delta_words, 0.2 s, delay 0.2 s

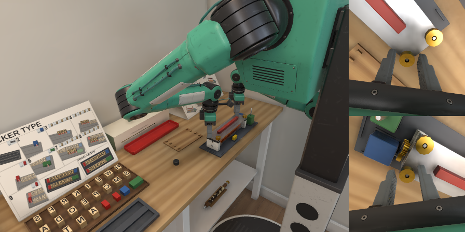R 300 606 1089, 0 100 0, -8 0 -100, 33. L 133 605 904, 0 100 0, -9 0 -100, 33. Base. Camera 694, -2 49 87, 100 5 0

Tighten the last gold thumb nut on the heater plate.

R right 1 ccw 51 L near 1 ccw 51 B500500500
